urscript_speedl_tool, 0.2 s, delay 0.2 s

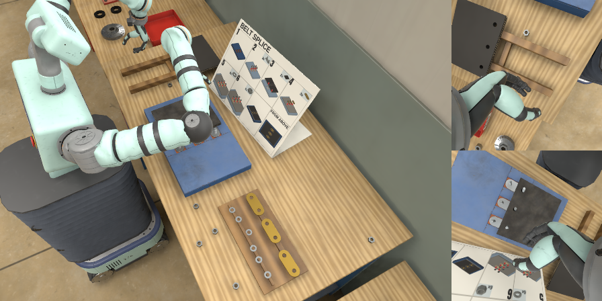R -74 864 840, 76 65 6, -64 76 -6, 38, tips 13 14 104, 18 64 105, 4 65 105. L -376 910 1100, -76 64 -11, -63 -77 -8, 38, tips 13 -14 104, 18 -65 106, 3 -65 105. Base. Camera 1887, 0 83 55, 100 0 0

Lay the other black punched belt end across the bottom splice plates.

speedl(in_tool([-0.165, 0.007, 0.050, -0.01, -0.86, -0.74]), a=5) # right
rq_move(135) # right
set_thumb([0.000, 0.000, 0.000]) # right
set_index([0.000, 0.000, 0.000]) # right
set_middle([0.000, 0.000, 0.000]) # right
speedl(in_tool([-0.031, -0.108, -0.100, 0.01, 0.94, -0.78]), a=5) # left
rq_move(134) # left
set_thumb([0.000, 0.000, 0.000]) # left
set_index([0.000, 0.000, 0.000]) # left
set_middle([0.000, 0.000, 0.000]) # left
set_base([0.000, 0.000, 0.00])
